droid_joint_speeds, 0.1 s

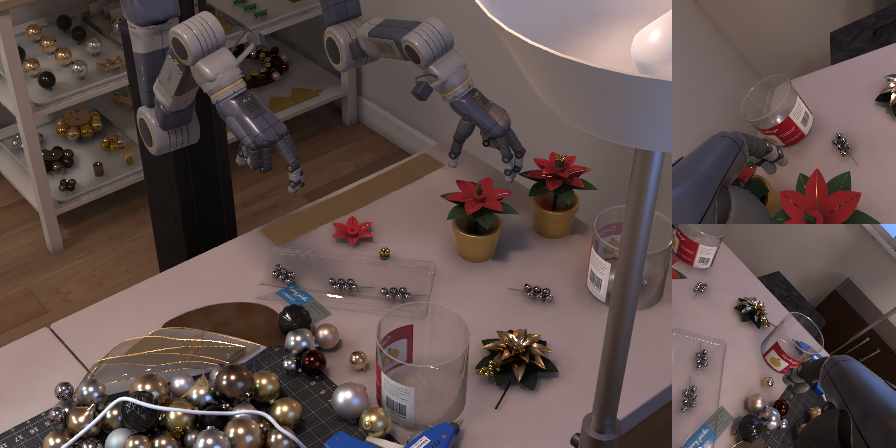R joints 20 7 0 134 12 -105 -12, 375 -258 271, 0 0 -100, 100 0 0, 96, tips 15 -12 123, 24 105 124, 6 106 125, -10 40 67, -22 39 61. L joints -17 31 -6 80 -17 -79 38, 581 61 187, 3 -6 -100, -97 -25 -1, 88, tips 15 5 124, 24 -98 126, 6 -98 126, -10 -40 66, -22 -39 59. Torso joints 654. Base. Camera 1375 -1289 1234, -51 61 -60, 78 62 -3

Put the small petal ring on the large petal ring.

[-0.03, -0.06, -0.02, 0.01, 0.02, 0.03, -0.03, 0.00, 0.000, 0.000, 0.000, 0.000, 0.000, 0.000, 0.000, 0.000, 0.000, 0.000, 0.000, 0.000, 0.000, 0.000, 0.000, 0.00, -0.03, 0.00, 0.05, 0.00, -0.02, 0.00, 0.08, 0.000, 0.000, 0.000, 0.000, 0.000, 0.000, 0.000, 0.000, 0.000, 0.000, 0.000, 0.000, 0.000, 0.000, 0.000, 0.000, 0.000, 0.000, 0.00]
